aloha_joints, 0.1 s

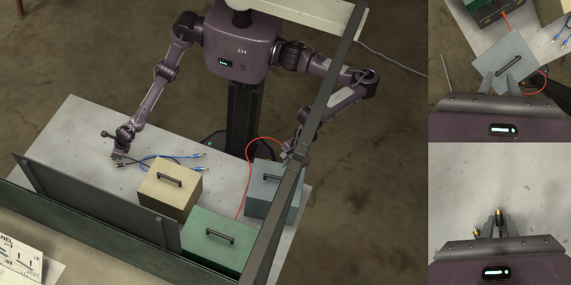R joints 3 19 1 78 13 -76 64, 477 -448 15, 8 -37 -92, -98 -22 0, 25. L joints 124 77 -116 114 -82 10 91, 447 343 342, 17 -13 -98, -58 -82 1, 32. Torso joints 873. Base. Camera 1442 405 2046, -50 -19 -85, -36 93 0
[2.171, 1.349, -2.017, 1.982, -1.436, 0.175, 1.590, 0.29, 0.057, 0.325, 0.013, 1.363, 0.223, -1.322, 1.115, 0.23, 0.873, 0.000, 0.000, 0.000]

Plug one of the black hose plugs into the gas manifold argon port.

[2.171, 1.349, -2.017, 1.982, -1.436, 0.175, 1.590, 0.29, 0.057, 0.325, 0.015, 1.362, 0.222, -1.320, 1.115, 0.00, 0.873, 0.000, 0.000, 0.000]
